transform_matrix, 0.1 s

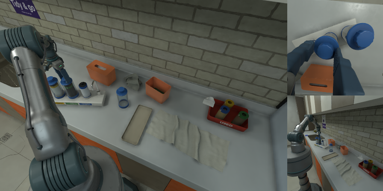R 406 577 207, 1 0 -100, 10 100 0, 56. Base. Camera 49 -263 901, 56 33 -76, 53 -85 1
matrix: -0.995 0.097 0.006 0.406 0.097 0.995 -0.001 0.577 -0.006 -0.001 -1.000 0.207; gripper: 0.056
base: 0.000 0.000 0.000

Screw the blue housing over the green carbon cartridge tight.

matrix: -0.964 -0.265 0.000 0.397 -0.265 0.964 0.000 0.576 0.000 0.000 -1.000 0.207
